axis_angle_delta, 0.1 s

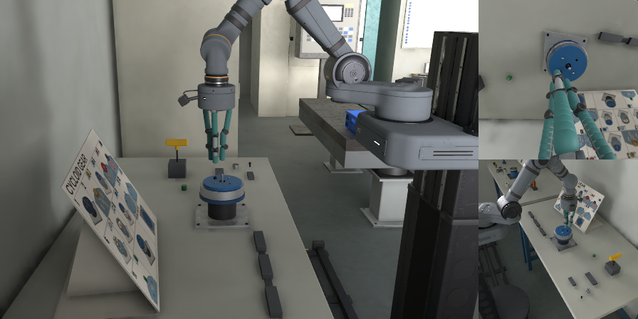R 535 -86 171, 0 0 -100, -77 63 0, 20. Base. Camera 559 1097 532, -7 -95 -30, -100 7 2

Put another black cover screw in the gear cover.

position: -0.1 -0.2 0.4; rotation: 0.00 -0.01 1.00 3.9
